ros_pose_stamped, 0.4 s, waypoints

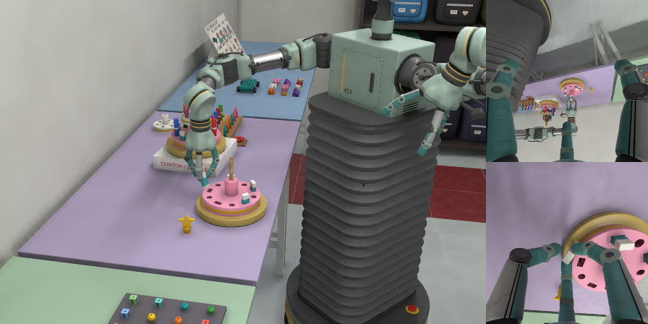R 594 -157 85, 0 0 -100, -34 94 0, 21, tips 0 -19 146, 16 9 146, -16 8 146. L 324 380 341, 17 -39 -91, 61 76 -22, 142, tips 0 82 147, 71 -41 147, -71 -41 147. Base. Camera 1384 1116 831, -54 -73 -43, -80 59 1
right_pose: {position: {x: 0.5939, y: -0.1568, z: 0.0849}, orientation: {x: -0.170, y: 0.985, z: -0.001, w: 0.001}}
right_gripper: {position: 0.0205}
right_thumb: {thumb_x: 0.0000, thumb_y: -0.0188, thumb_z: 0.1458}
right_index: {index_x: 0.0159, index_y: 0.0086, index_z: 0.1458}
right_middle: {middle_x: -0.0158, middle_y: 0.0083, middle_z: 0.1458}
left_pose: {position: {x: 0.3236, y: 0.3801, z: 0.3414}, orientation: {x: 0.306, y: 0.927, z: -0.164, w: 0.144}}
left_gripper: {position: 0.1421}
left_thumb: {thumb_x: 0.0000, thumb_y: 0.0820, thumb_z: 0.1466}
left_index: {index_x: 0.0711, index_y: -0.0410, index_z: 0.1465}
left_middle: {middle_x: -0.0711, middle_y: -0.0411, middle_z: 0.1465}
base: {forward: 0.0000, left: 0.0000, turn_left: 0.000}

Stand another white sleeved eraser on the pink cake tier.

right_pose: {position: {x: 0.5890, y: -0.1416, z: 0.0947}, orientation: {x: -0.170, y: 0.985, z: 0.000, w: 0.000}}
right_gripper: {position: 0.0181}
right_thumb: {thumb_x: 0.0000, thumb_y: -0.0184, thumb_z: 0.1458}
right_index: {index_x: 0.0148, index_y: 0.0088, index_z: 0.1456}
right_middle: {middle_x: -0.0137, middle_y: 0.0082, middle_z: 0.1457}
left_pose: {position: {x: 0.3235, y: 0.3802, z: 0.3414}, orientation: {x: 0.306, y: 0.927, z: -0.164, w: 0.144}}
